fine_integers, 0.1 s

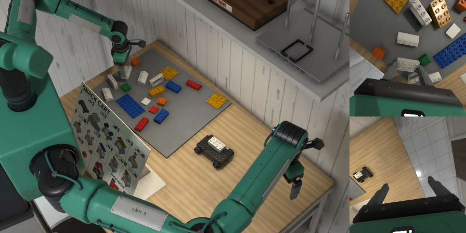R 654 -411 322, 0 0 -100, 0 -100 0, 110. L 473 483 75, 0 0 -100, -61 -79 0, 57. Base. Camera 117 -1002 1580, 22 59 -78, 90 -42 -6
65412,-41103,32187,31399,0,-25,11000,47260,48301,7478,29723,-10152,12,5672,0,0,0

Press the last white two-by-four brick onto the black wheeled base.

65477,-41147,32135,31416,-1,-51,11000,48639,43793,9616,30126,-8872,-11,4686,19,10,-4
